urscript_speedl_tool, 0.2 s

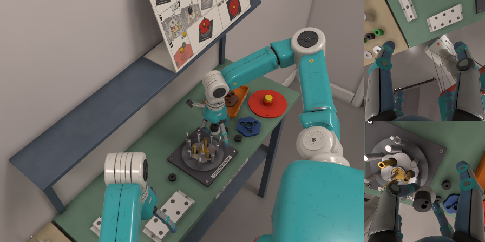R 62 1006 802, 1 100 0, 90 0 44, 35, tips 0 -24 123, 76 0 121, 0 25 123, -80 0 120. L -131 778 358, 0 100 0, 27 0 96, 126, tips 0 73 123, 73 0 123, 0 -73 123, -73 0 123. Camera 1100, -4 77 64, 100 5 0

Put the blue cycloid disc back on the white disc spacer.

speedl(in_tool([-0.068, -0.187, -0.010, -0.03, 0.00, -0.49]), a=5) # right
rq_move(214) # right
set_thumb([0.000, 0.000, 0.000]) # right
set_index([0.000, 0.000, 0.000]) # right
set_middle([0.000, 0.000, 0.000]) # right
set_ring([0.000, 0.000, 0.000]) # right
speedl(in_tool([0.000, 0.000, 0.000, 0.00, 0.00, 0.00]), a=5) # left
rq_move(0) # left
set_thumb([0.000, 0.000, 0.000]) # left
set_index([0.000, 0.000, 0.000]) # left
set_middle([0.000, 0.000, 0.000]) # left
set_ring([0.000, 0.000, 0.000]) # left
